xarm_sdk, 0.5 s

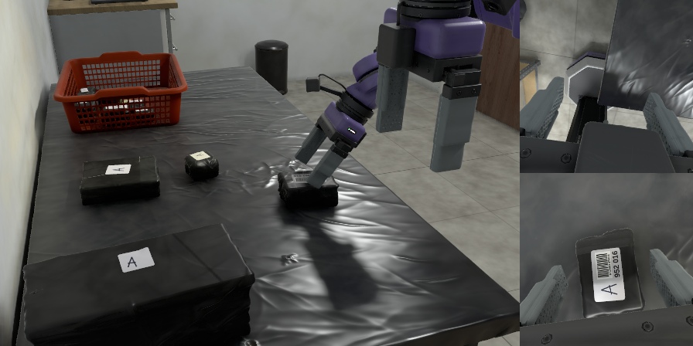R 432 -405 68, 56 -9 -82, -17 -99 0, 94. L 488 -7 293, 0 0 -100, 0 -100 0, 94. Camera 788 421 501, -27 -85 -44, -95 30 -1
right.set_servo_cartesian([432.4, -404.6, 68.1, -180.0, -34.7, -9.5])
right.set_gripper_position(850)
left.set_servo_cartesian([487.8, -6.6, 292.6, 180.0, -0.1, 0.0])
left.set_gripper_position(850)

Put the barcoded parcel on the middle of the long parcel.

right.set_servo_cartesian([434.7, -404.8, 26.6, -180.0, -34.7, -9.3])
left.set_servo_cartesian([487.9, -7.0, 292.5, 180.0, 0.0, 0.0])
